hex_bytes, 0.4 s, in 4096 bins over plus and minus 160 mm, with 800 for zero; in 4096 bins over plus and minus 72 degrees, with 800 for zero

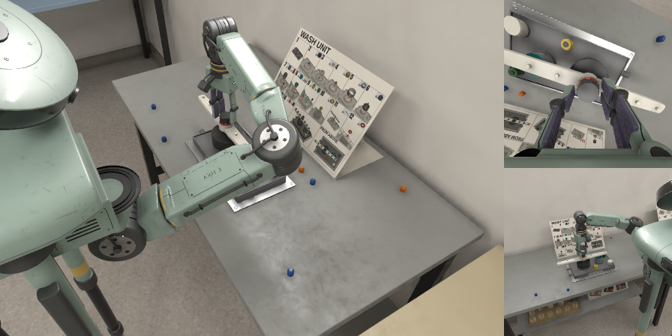R -79 675 934, 0 100 0, -76 0 65, 45. Base. Camera 824, 0 69 72, 100 0 0

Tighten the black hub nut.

7FF8008007FC802553A0A800800800
